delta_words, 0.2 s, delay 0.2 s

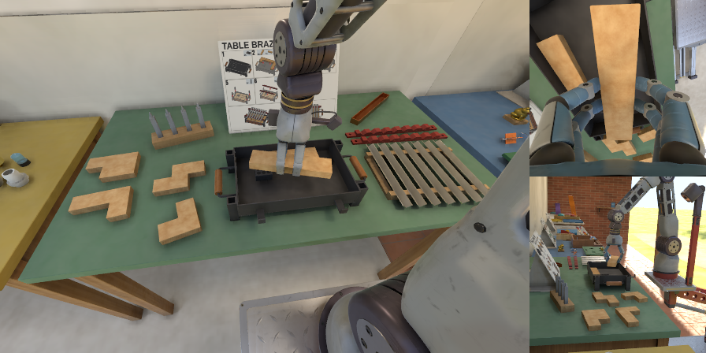R 61 369 366, 1 100 0, -17 0 -99, 41, tips 18 -28 146, 18 29 146, -18 29 146, -18 -28 146. Base. Camera 503, 0 76 65, 100 0 0

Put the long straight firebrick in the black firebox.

R right 29 up 1 away 10 cw 17 close 15t500527490i500462483m500461483r500538483
